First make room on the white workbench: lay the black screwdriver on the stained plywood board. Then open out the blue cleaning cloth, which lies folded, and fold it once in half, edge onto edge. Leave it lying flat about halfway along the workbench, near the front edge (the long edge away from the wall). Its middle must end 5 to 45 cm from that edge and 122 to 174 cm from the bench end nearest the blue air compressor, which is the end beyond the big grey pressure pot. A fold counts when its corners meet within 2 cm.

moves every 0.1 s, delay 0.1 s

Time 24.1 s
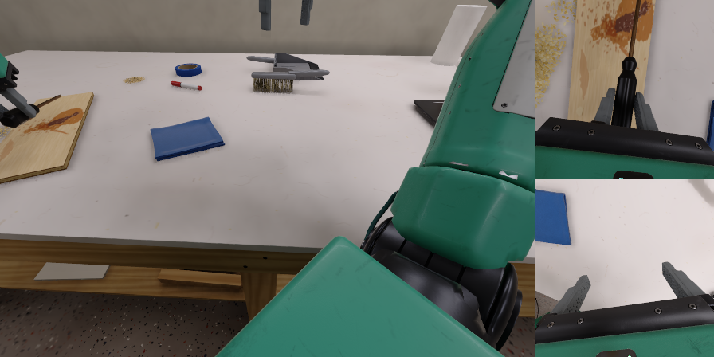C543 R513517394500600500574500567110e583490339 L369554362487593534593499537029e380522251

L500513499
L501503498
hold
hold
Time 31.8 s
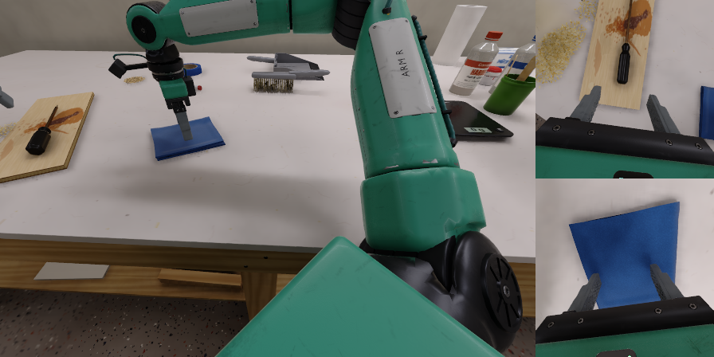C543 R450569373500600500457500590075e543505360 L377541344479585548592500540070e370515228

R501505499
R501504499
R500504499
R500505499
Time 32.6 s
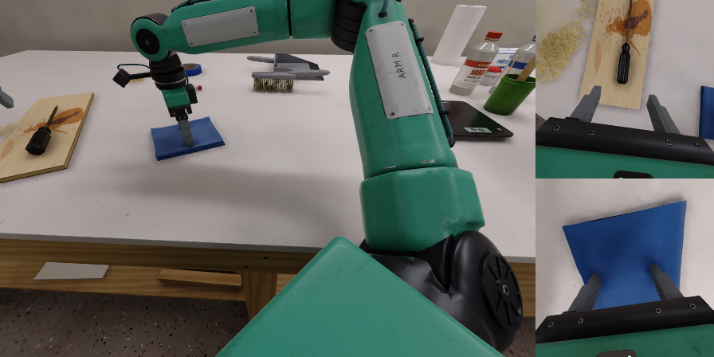C543 R450574373500600500457500590075e542506361 L377541344479585548592500540070e370515228

hold
hold
hold
hold
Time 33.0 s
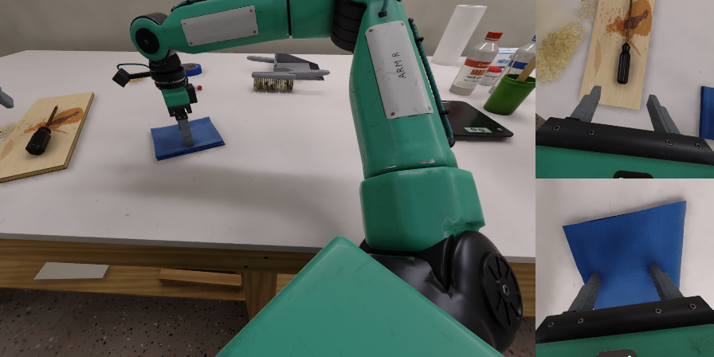C543 R450573373500600500457500590075e542506361 L377541344479585548592500540070e370515228

hold
R506500499500501500500
R517500497500502500500
R529500495500503500500
R536500494500504500500
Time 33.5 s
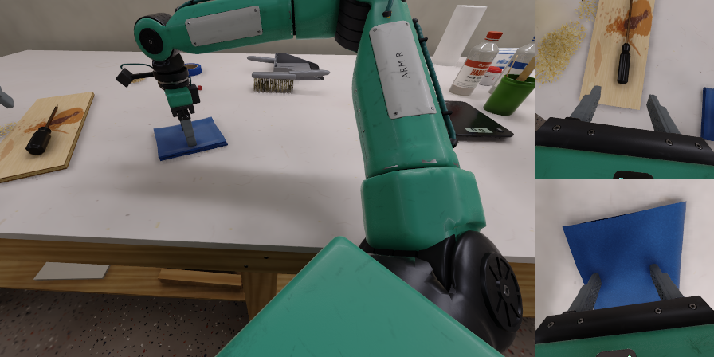C543 R453573373500600500458500591075e546506361 L377541344479585548592500540070e370515228

R538500494500504500500
R538500494500505499500
R539501494500505499500
R538500494500504500500
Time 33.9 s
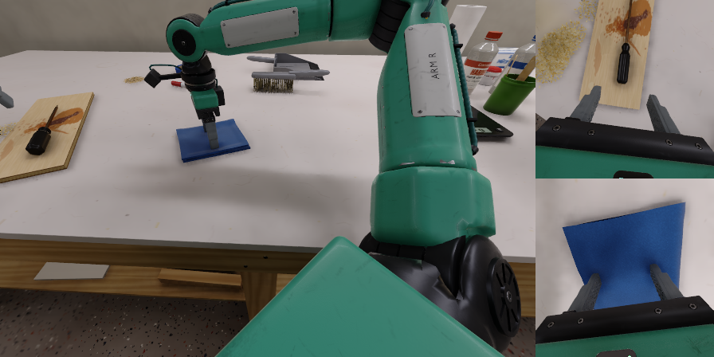C543 R469573370500600500464500593075e561506360 L377541344479585548592500540070e370515228

R539500493500504500500
R538500493500504499500
R538501494500505499500
R538500494500505499500
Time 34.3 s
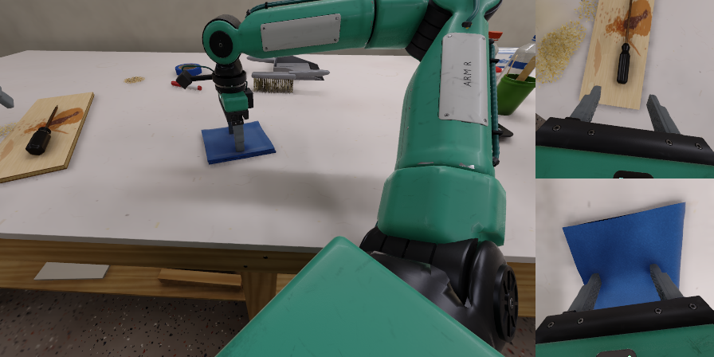C543 R485573368499600500470499595075e578510358 L377541344479585548592500540070e370515229

R537500494500504499500
R533500495500503499500
R524501496500503499500
R511500497
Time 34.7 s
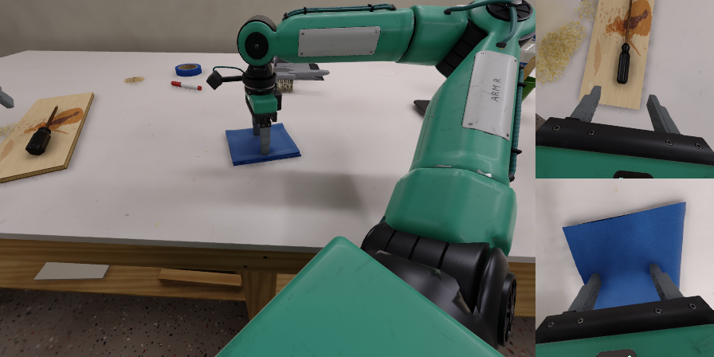C543 R500573366500600501476499597075e593518355 L377541344479585548592500540070e370515229

hold
hold
hold
R501491497500500500490
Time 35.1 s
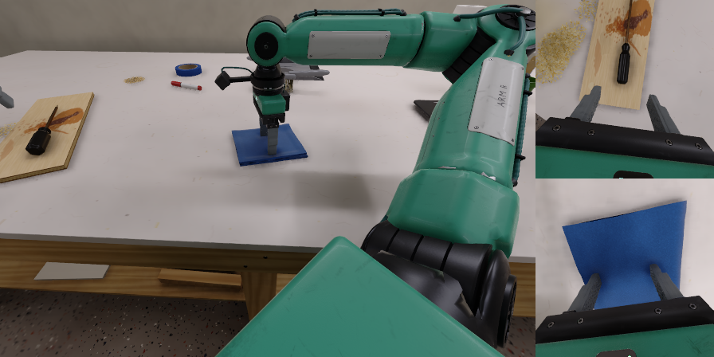C543 R503573365500600501477500597075e596519354 L377541344479585548592500540070e370515229

R502485493500500500490
R504486481500500500490
R505493471500500500461
R505499473
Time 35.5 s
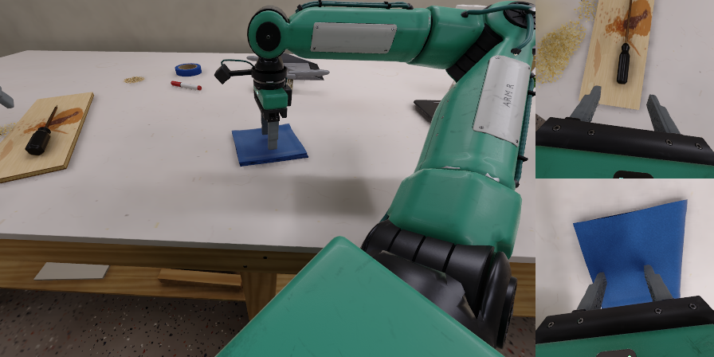C543 R504570362500600500477500597057e597518352 L377541344479585548592500540070e370515228

R504504482
R502504491
hold
hold
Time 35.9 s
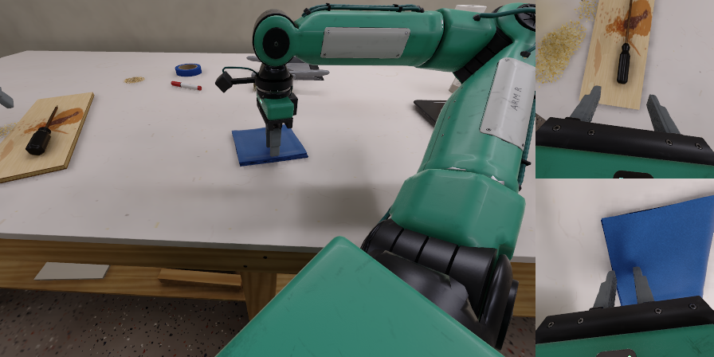C543 R506570354500600500477500597026e599519351 L377541344479585548592500540070e370515229

hold
R500503499499499500500
R500507500
R500506500
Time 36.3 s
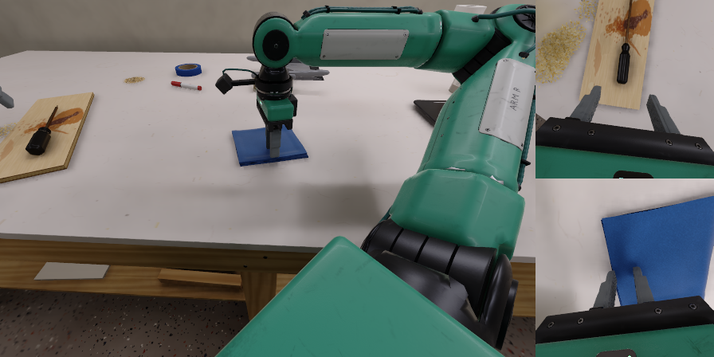C543 R506571354500600500477500597026e599519352 L377541344479585548592500540070e370515229

hold
hold
R500499498500500500490
R500499499500500500490
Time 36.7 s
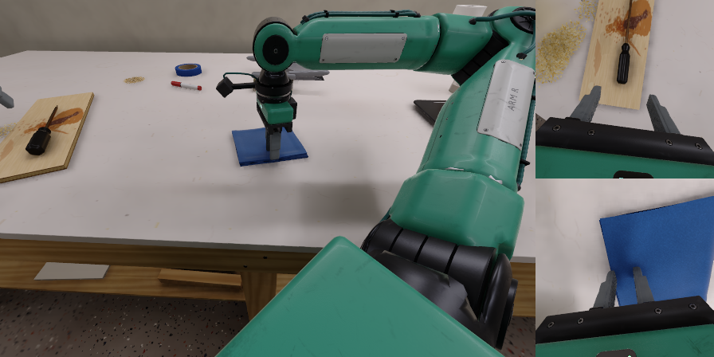C543 R506573354500600499477501597024e599520352 L377541344479585548592500540070e370515229

R500499499500500500492
R500499499500500500492
hold
R500499498500500500495
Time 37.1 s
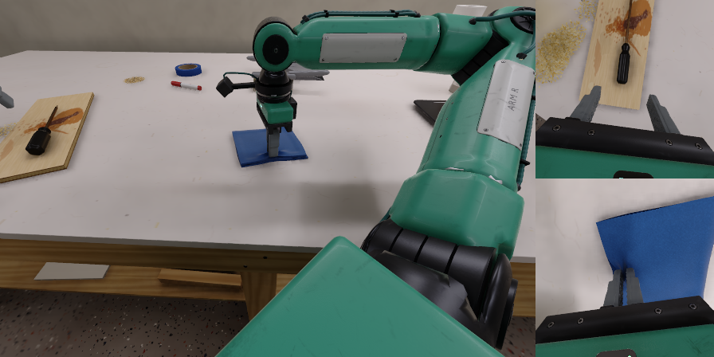C543 R506573354500600499477501597007e599520352 L377541344479585548592500540070e370515229

hold
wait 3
R500498500
R500492502
R499485504
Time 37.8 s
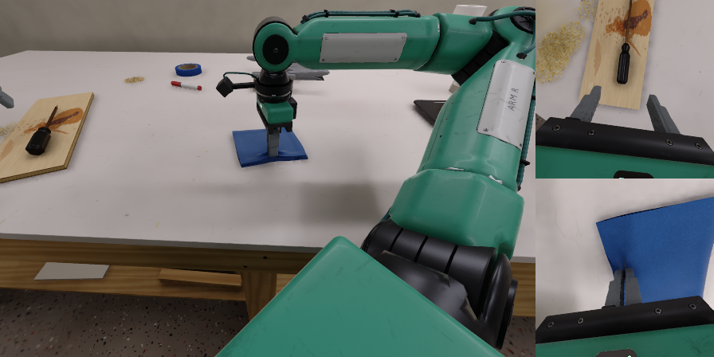C543 R506573354500600499477501597004e599520352 L377541344479585548592500540070e370515229

R498482505
R498483505
R499489503
hold
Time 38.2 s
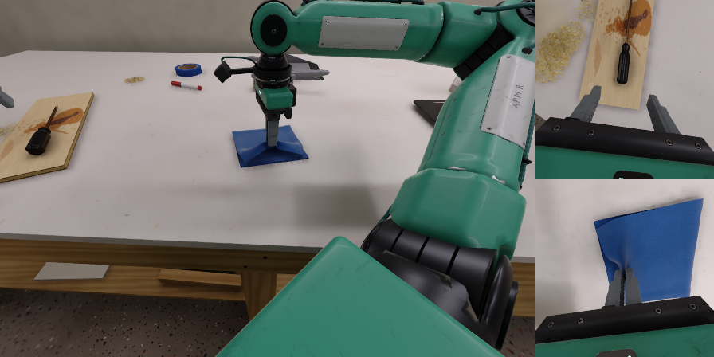C543 R505566357500600499477501597004e598517351 L377541344479585548592500540070e370515229

hold
hold
hold
R498490507501500500500e495497502
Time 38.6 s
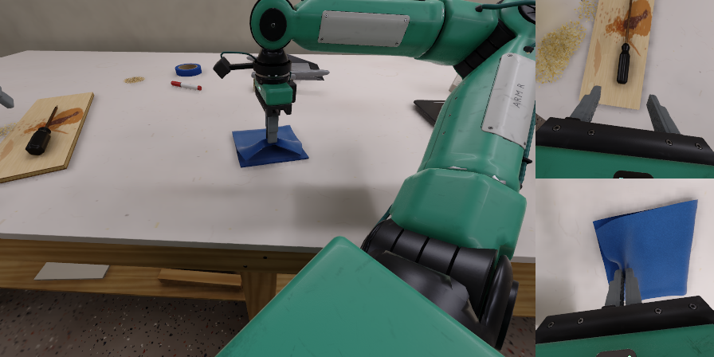C543 R505566357500600499477501597004e598517351 L377541344479585548592500540070e370515229

R496481516e491493502
R494477523499500499500e486489502
R493476529497500498500
R492479533494501498500
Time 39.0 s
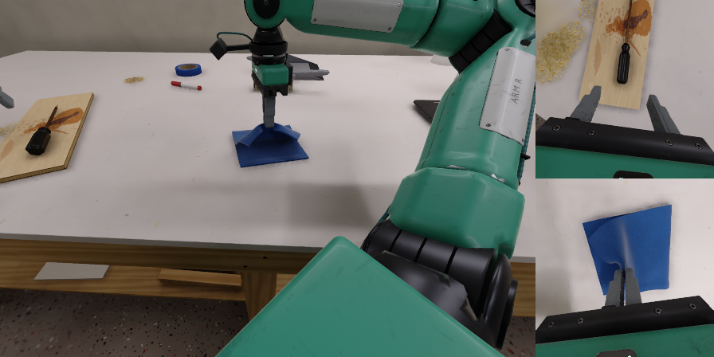C543 R503558365501600498477502597004e595514351 L377541344479585548592500540070e370515229

R491483535492501498500
R491489536491500498500
R491494537491500498500
R491501537491500497500
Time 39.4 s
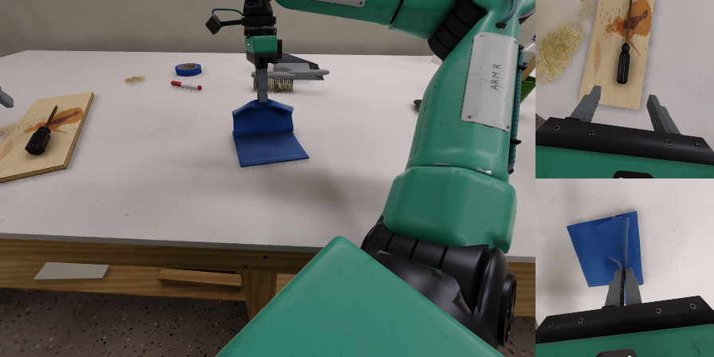C543 R499552381504599485477516596004e585509354 L377541344479585548592500540070e370515229

R491507536490500497500
R492512533491500498500
R493515530492500498500
R494516526494500498500
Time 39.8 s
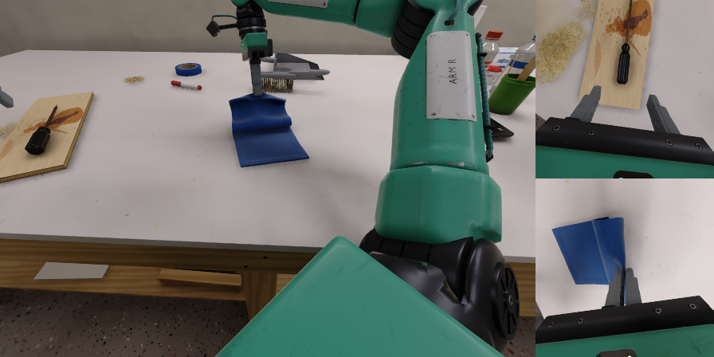C543 R496556396507595471478530593004e571509359 L377541344479585548592500540070e370515228

R494517524495500499500
R495517520496500499500
R496517518496500499500
R496516516497500499500
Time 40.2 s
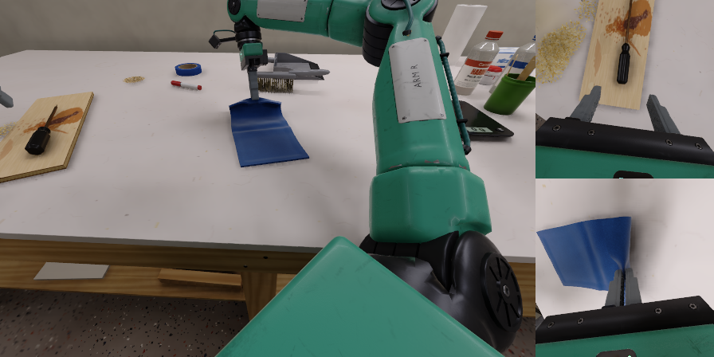C543 R493563407509592463479538590004e559513364 L377541344479585548592500540070e370515228

R496516515497500499500
R496516514498500499500
R497514512498500499500
R499508506
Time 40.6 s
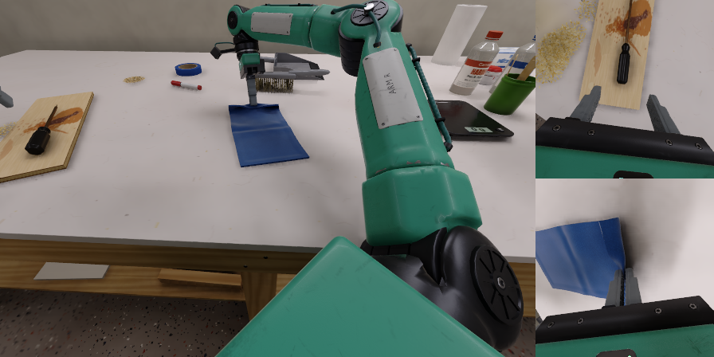C543 R492571414510590459479543588004e551518367 L377541344479585548592500540070e370515228

hold
hold
hold
hold
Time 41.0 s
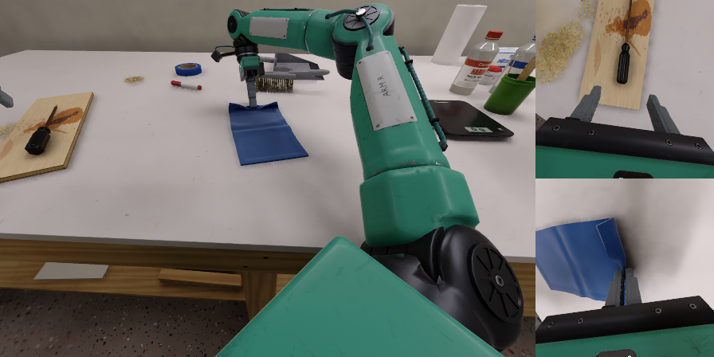C543 R492572415511590458479543588004e548520368 L377540344479585548592500540070e370515228

hold
R500498498500500500526
R500498498
hold
R500499499
hold
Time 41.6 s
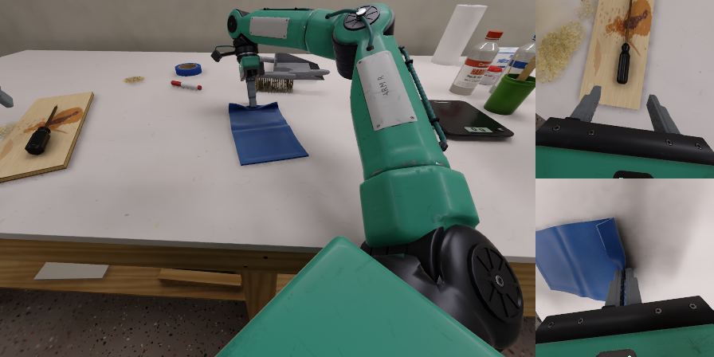C543 R492572415511590458479543588014e548520368 L377540344479585548592500540070e370515228

hold
R498497504
R496495514501500500500
R495493517505500502494
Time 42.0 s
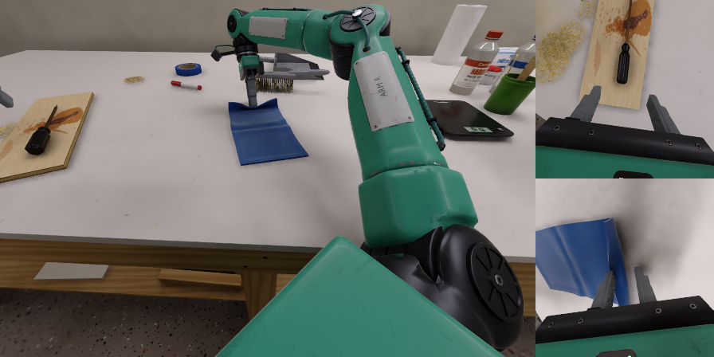C543 R491572417511590458479543588030e547520369 L377540344479585548592500540070e370515228

R496491512512500503500
R499489505517500504500
R501490500518500505500
R501496497515500504500
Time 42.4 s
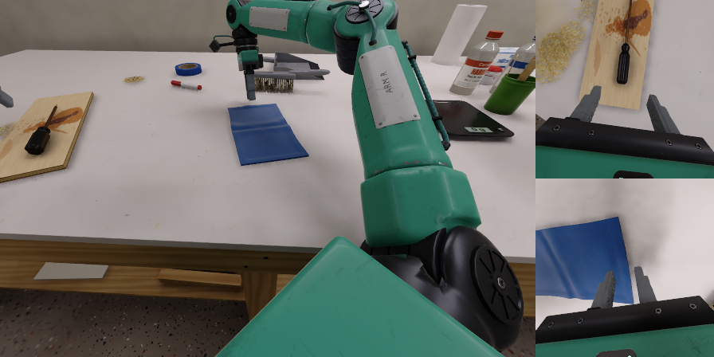C543 R490568422506597475478526594024e548517367 L377540344479585548592500540070e370515228

R500505495510500503500
R500508495505500502500
hold
hold
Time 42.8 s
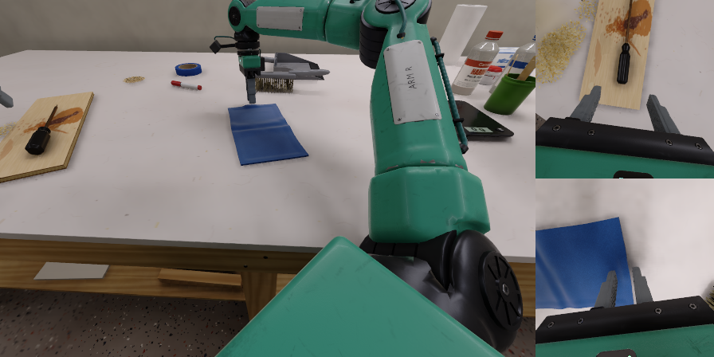C543 R490570421502599488477512597024e558514365 L377541344479585548592500540070e370515228

R500498498
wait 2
R500499498
R501501497
R501502495
